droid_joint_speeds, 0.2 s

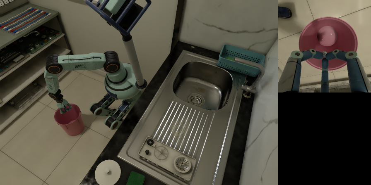R joints 35 63 93 28 19 -28, 353 -295 335, -5 5 -100, 83 -56 -7, 8, tips 0 -13 132, 9 6 131, -9 7 132. Torso joints 4. Base. Camera 592 836 1714, -47 -44 -77, -68 74 -1

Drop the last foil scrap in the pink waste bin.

[0.10, 0.04, -0.11, -0.04, 0.05, -0.05, 1.00, 0.000, 0.000, 0.000, 0.000, 0.000, 0.000, 0.000, 0.000, 0.000, 0.000, 0.000, 0.000, 0.00]
